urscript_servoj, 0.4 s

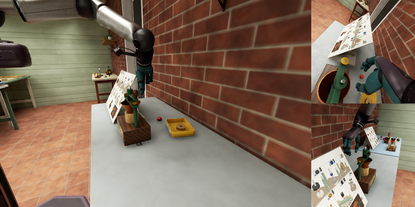R joints 12 79 -57 76 -84 -88 43, 512 -280 206, -2 1 -100, 64 77 -1, 44, tips 15 17 124, 23 76 126, 6 76 125, -10 40 66, -21 39 60. Torso joints 917. Base. Camera 98 -793 348, 67 68 -31, 71 -71 -2
servoj([0.2130, 1.3828, -1.0022, 1.3213, -1.4611, -1.5429, 0.7553])
rq_move(137)
set_thumb([0.015, 0.017, 0.124])
set_index([0.023, 0.076, 0.126])
set_middle([0.006, 0.076, 0.125])
set_ring([-0.010, 0.040, 0.066])
set_little([-0.021, 0.039, 0.060])
set_torso([0.917])
set_base([0.000, 0.000, 0.0000])

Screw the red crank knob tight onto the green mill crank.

servoj([0.2310, 1.5449, -0.8965, 1.0949, -1.2933, -1.2666, 1.0152])
set_middle([0.007, 0.077, 0.125])
set_base([0.000, 0.000, 0.0001])
